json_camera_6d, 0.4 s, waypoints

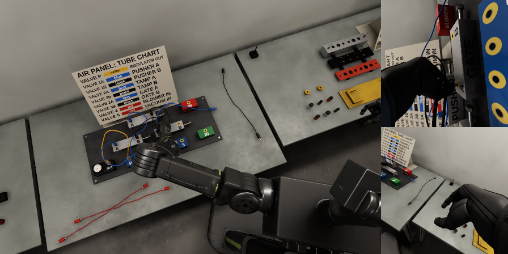R 650 -37 904, -38 48 79, -42 -85 32, 15, tips 13 20 105, 13 58 105, 6 37 62, -8 34 55, -18 33 50. L -158 10 1220, -64 -4 77, -34 91 -24, 4, tips 11 -27 104, 13 -49 106, 6 -38 53, -8 -36 47, -19 -35 43. Base. Camera 1220, -1 -35 -94
{"right": {"position": [0.650, -0.037, 0.904], "rotation": [-0.826, 0.213, -0.522, -0.419, -0.852, 0.315], "gripper": 0.015, "thumb": [0.013, 0.020, 0.105], "index": [0.013, 0.058, 0.105], "middle": [0.006, 0.037, 0.062], "ring": [-0.008, 0.034, 0.055], "little": [-0.018, 0.033, 0.050]}, "left": {"position": [-0.158, 0.010, 1.220], "rotation": [0.687, 0.419, 0.594, -0.344, 0.907, -0.242], "gripper": 0.004, "thumb": [0.011, -0.027, 0.104], "index": [0.013, -0.049, 0.106], "middle": [0.006, -0.038, 0.053], "ring": [-0.008, -0.036, 0.047], "little": [-0.019, -0.035, 0.043]}, "base": [0.000, 0.000, 0.000]}

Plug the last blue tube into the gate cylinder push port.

{"right": {"position": [0.650, -0.037, 0.904], "rotation": [-0.826, 0.213, -0.523, -0.419, -0.852, 0.315], "gripper": 0.014, "thumb": [0.013, 0.021, 0.105], "index": [0.013, 0.058, 0.105], "middle": [0.005, 0.037, 0.062], "ring": [-0.008, 0.034, 0.055], "little": [-0.018, 0.033, 0.050]}, "left": {"position": [-0.159, 0.013, 1.224], "rotation": [0.688, 0.419, 0.593, -0.344, 0.907, -0.242], "gripper": 0.000, "thumb": [0.014, -0.043, 0.099], "index": [0.016, -0.033, 0.100], "middle": [0.006, -0.038, 0.053], "ring": [-0.009, -0.037, 0.047], "little": [-0.018, -0.035, 0.043]}, "base": [0.000, 0.000, 0.000]}
